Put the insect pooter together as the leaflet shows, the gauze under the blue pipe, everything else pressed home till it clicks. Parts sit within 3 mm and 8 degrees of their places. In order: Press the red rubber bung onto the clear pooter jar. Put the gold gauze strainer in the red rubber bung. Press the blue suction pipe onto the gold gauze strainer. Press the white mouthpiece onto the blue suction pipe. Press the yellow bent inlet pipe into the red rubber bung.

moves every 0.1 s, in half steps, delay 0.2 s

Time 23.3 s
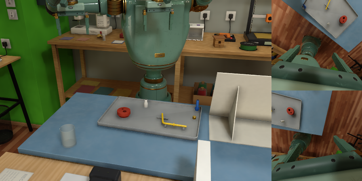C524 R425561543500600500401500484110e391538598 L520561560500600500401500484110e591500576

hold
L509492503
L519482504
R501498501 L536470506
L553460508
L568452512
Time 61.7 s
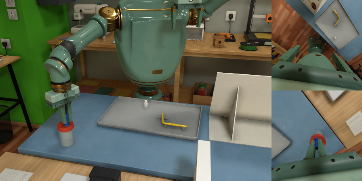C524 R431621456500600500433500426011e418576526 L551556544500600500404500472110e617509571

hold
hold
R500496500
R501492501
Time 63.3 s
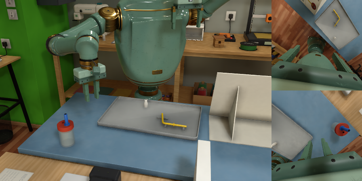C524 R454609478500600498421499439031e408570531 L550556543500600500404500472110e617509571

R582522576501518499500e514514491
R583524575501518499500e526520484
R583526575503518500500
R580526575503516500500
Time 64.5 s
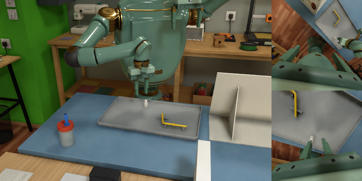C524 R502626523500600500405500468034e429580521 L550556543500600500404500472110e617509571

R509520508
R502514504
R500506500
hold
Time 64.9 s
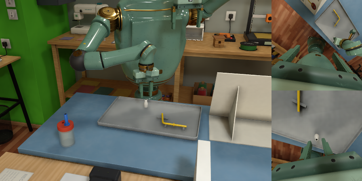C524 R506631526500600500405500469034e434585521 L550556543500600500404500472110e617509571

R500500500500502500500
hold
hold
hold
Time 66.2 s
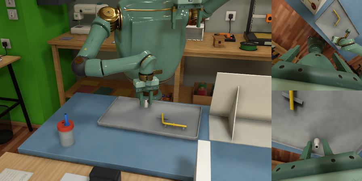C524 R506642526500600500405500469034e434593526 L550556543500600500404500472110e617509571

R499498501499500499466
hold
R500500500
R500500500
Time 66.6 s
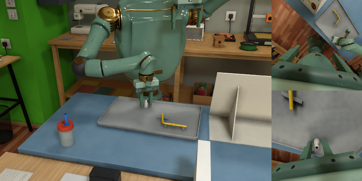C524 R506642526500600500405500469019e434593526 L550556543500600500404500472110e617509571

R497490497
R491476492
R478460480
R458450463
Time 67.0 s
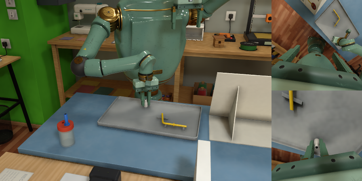C524 R505641526501600499405501469018e433593526 L550556543500600500404500472110e617509571

R440446447
R428448436501500501500
R423452430
R420454428e446464520
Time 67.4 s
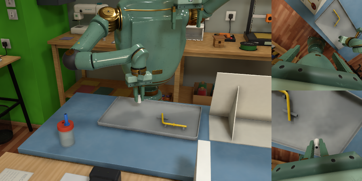C524 R496631517501600499405501469018e426585525 L550556543500600500404500472110e617509571

R421456429
R421460429
R421460429
R420462428
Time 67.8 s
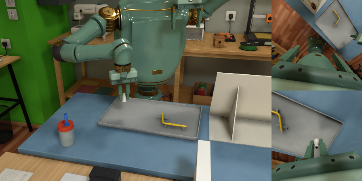C524 R479621502501600500405501469018e414576529 L550556543500600500404500472110e617509571

R420464428
R421466426
R421466426
R421468426
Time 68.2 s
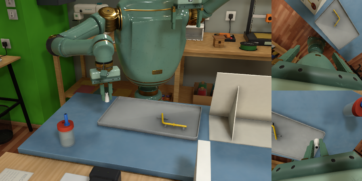C524 R463614486501600500405501469018e408570532 L550556543500600500404500472110e617509571

R420470425e510496490
R420476425
R423482428
R430488434
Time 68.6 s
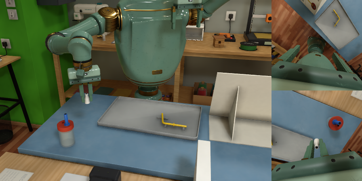C524 R446607470501600501405501469018e408567531 L550556543500600500404500472110e617509571

R446498449
R465510467
R481516482
R493518493
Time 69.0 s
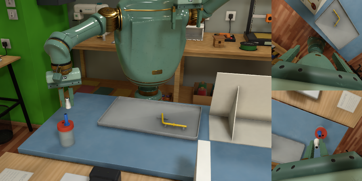C524 R433606458501600501405501469018e413566526 L550556543500600500404500472110e617509571

R499512499
hold
hold
hold
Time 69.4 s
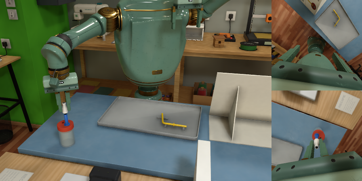C524 R431609456500600500405500469018e415568526 L550556543500600500404500472110e617509571

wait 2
R501502501
R500508500
R500512500
R500514500
R500514500
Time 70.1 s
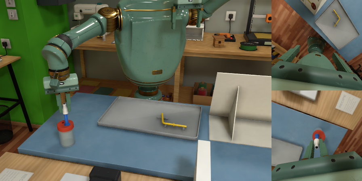C524 R431610456500600500405500469018e415568526 L550556543500600500404500472110e617509571

R499514501
R500514503
R501512501
R500512500
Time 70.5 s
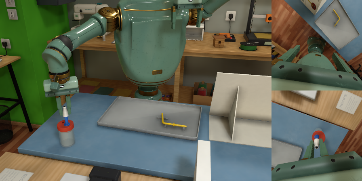C524 R431613456500600500405500469018e415569526 L550556544500600500404500472110e617509571

R500512500
R500512500
R501512501
R500512503
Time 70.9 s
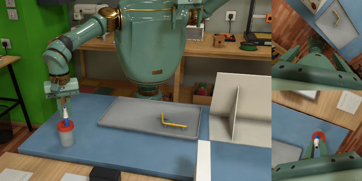C524 R431614456500600500405500469018e415570526 L550556544500600500404500472110e617509571

R499514501
R500516500
hold
hold
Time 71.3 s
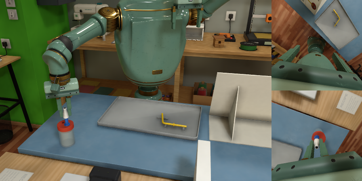C524 R431614456500600499405500469018e415570526 L550556544500600500404500472110e617509571

hold
R499508501
R500504500500500500518
R500502500
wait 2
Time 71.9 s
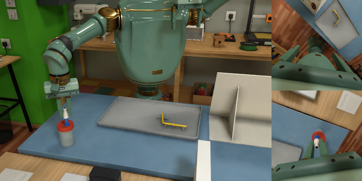C524 R431614456500600499405500469019e415570526 L550556544500600500404500472110e617509571

R500494503
R501478501
R504460501
R516442507500502500503
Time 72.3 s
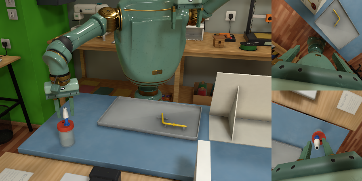C524 R431614456500600499405500469036e415570526 L550556543500600500404500472110e617509571

R535440516500506500496
R563460526500508500500
R588490535503508500500
R600510539503510500500
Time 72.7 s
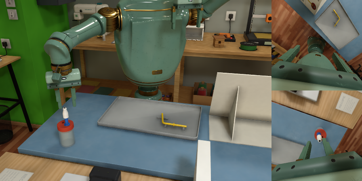C524 R435604457500600499404500471031e414566525 L550556543500600500404500472110e617509571

R600520539501512499495
R598526539501512499500
R596528538501512499497
R596528535500512500500
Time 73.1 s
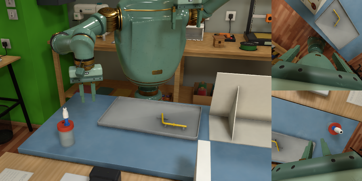C524 R454605465500600499402500478027e416566524 L550556543500600500404500472110e617509571

R597528536499512499500e538522483
R599530538500512497500
R599530540501512499495
R598534539501512499500
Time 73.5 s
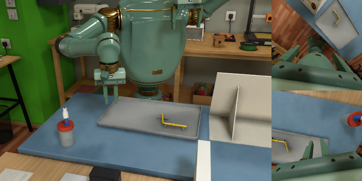C524 R474611473500600499401499487024e422569521 L550556543500600500404500472110e617509571

R597536536500512500500
R597540536500512500500
R596538535499510499500e566528488
R592540534500510497500e568532492
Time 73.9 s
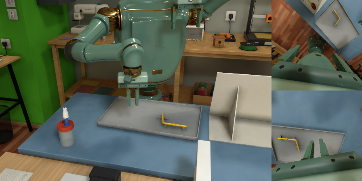C524 R494618481500600500400500496019e433573517 L550556543500600500404500472110e617509571

R586542531500510497500e565530495
R575544529500506500500e559528498
R557542524500504500500e548528504
R539534517
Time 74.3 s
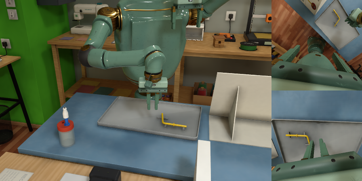C524 R513627488500600500400500504019e447578515 L550556543500600500404500472110e617509571

R520528511
R507520504
R503516503
hold
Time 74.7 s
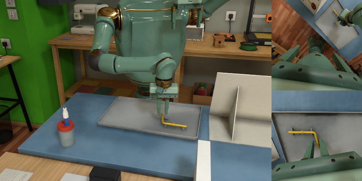C524 R522634491500600500400500506019e455583516 L550556543500600500404500472110e617509571

hold
hold
hold
R499514501
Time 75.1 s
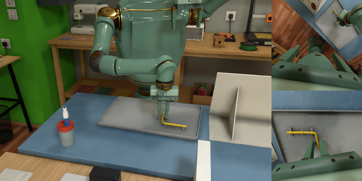C524 R523636492500600500400500505019e455584517 L550556543500600500404500472110e617509571

R499528501
R497530503
R499524501
R499516501
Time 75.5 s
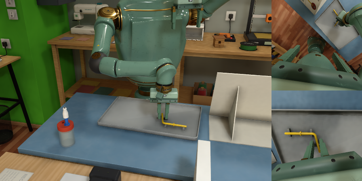C524 R523640492500600500400500505019e456586517 L550556543500600500404500472110e617509571

R499510501499500499481
hold
R500500500
hold
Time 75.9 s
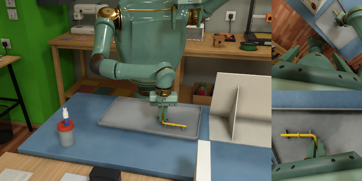C524 R522643492501600499400501505007e455588518 L550556543500600500404500472110e617509571

R500496500
R500482500
R494464500499500501500
R474442495499498504500
R450430492499494510500
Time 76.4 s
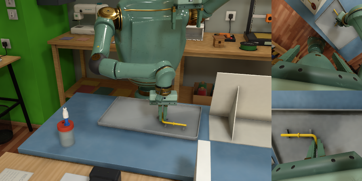C524 R522641492501600499400501505006e455588518 L550556543500600500404500472110e617509571

R426426486495488520500
R409426480491482533500
R403426475489478541500
R400426472487474546500e473428488
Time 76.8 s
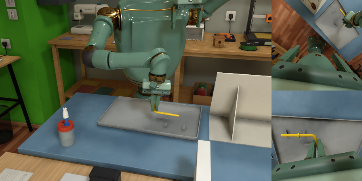C524 R511627489491599495400491499006e449578515 L550556543500600500404500472110e617509571

R396430471483470550500
R392434473482468554500e470416497
R393436471484468556500e475404501
R394434470482468557500e478404506
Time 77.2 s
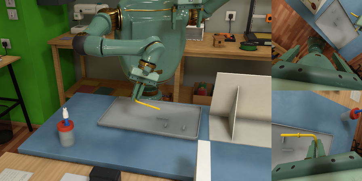C524 R490612483463590479410459483006e442564513 L550556543500600500404500472110e617509571

R396432468482468557500e471412514
R396434468482468557500e469428518
R393436468482468557500e456450524
R394436470481468556500e444468530
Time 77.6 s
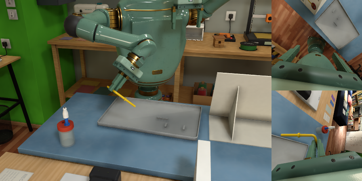C524 R469599477439566457439426473006e435545514 L550556543500600500404500472110e617509571

R396438471482468554500e422492539
R396442471482468552500
R394452472482472549500
R394460472482474546500e398546577
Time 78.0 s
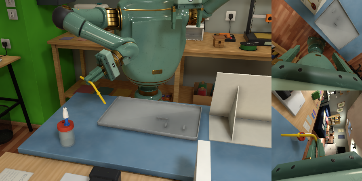C524 R447587470432534435478406474006e423539520 L550556544500600500404500472110e617509571

R397486475486476542500e409548582
R406514475488480536500e428546575
R437548482492486523500e465544541
R473568491e495542509
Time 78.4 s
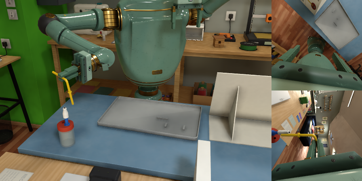C524 R426581464438506421511402484006e402548535 L550556544500600500404500472110e617509571

R496560499
R500542503
R500526503
R500516503
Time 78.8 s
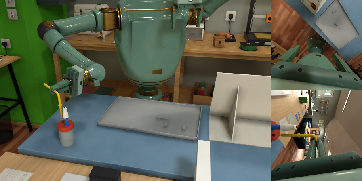C524 R420593462442500419519403487006e399556539 L550556543500600500404500472110e617509571

R501508501
hold
hold
hold
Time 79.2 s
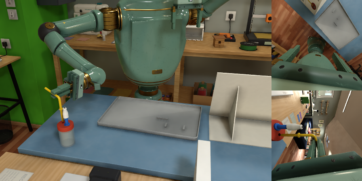C524 R420596463442500419518403487006e400558538 L550556543500600500404500472110e617509571

hold
R500500500
R499506499
R499510499
R500512500
R500512500
R500514500
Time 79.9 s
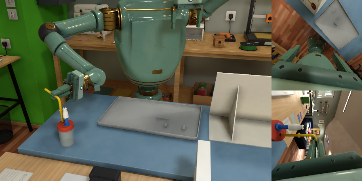C524 R420598462442500419518403487006e400558538 L550556543500600500404500472110e617509571

R500514500
R500512500
R501512501
R500514503
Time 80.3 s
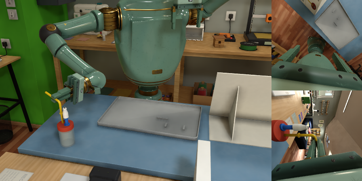C524 R420601462442500419518403487006e401559537 L550556543500600500404500472110e617509571

R499514501
R500512500
R500512500
R501512501
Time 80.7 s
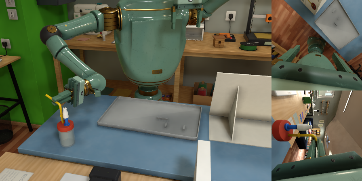C524 R420604462442500419518403487006e402561536 L550556543500600500404500472110e617509571

R500514503
R499514501
R500512500
R500512500
